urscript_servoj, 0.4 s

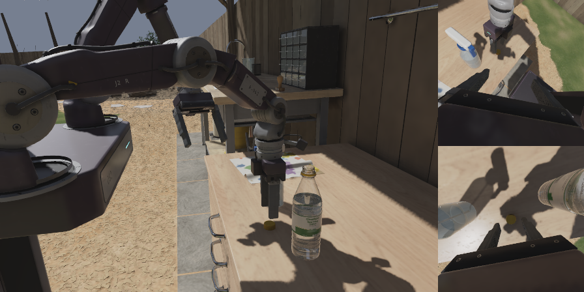R joints -30 76 50 0 54 -150, 500 70 59, 0 0 -100, 1 -100 0, 56. L joints 35 26 129 49 48 41, 355 212 219, 20 -55 -81, -90 -44 8, 110. Torso joints 555. Camera 290 -627 452, 11 95 -29, 99 -13 -5
servoj([-0.5308, 1.3191, 0.8748, -0.0036, 0.9479, -2.6184]) # right
rq_move(126) # right
servoj([0.6047, 0.4531, 2.2433, 0.8631, 0.8396, 0.7233]) # left
rq_move(0) # left
set_torso([0.555])

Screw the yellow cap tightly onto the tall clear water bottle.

servoj([-0.5322, 1.3572, 0.8407, -0.0038, 0.9455, -2.6167]) # right
rq_move(135) # right
